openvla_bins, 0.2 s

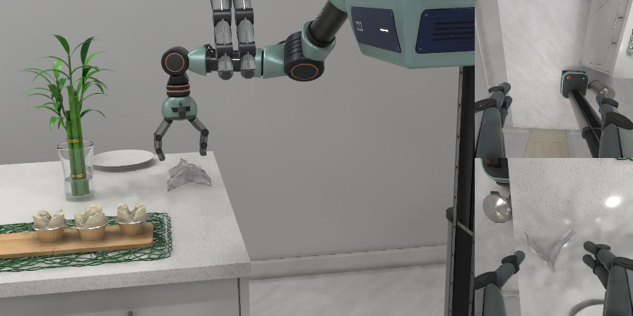R -142 -15 1685, 4 97 25, -97 9 -21, 90, tips 0 -54 146, 12 53 147, -12 53 147. L -9 -113 735, 4 97 25, -12 -24 96, 126, tips 0 75 145, 12 -74 147, -12 -74 147. Camera 1415, -4 -97 -25

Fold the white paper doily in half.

128 127 130 125 102 118 168 128 131 128 128 127 128 128 128 128 128 128 128 128 128 128 255 128 128 128 128 128 128 128 128 128
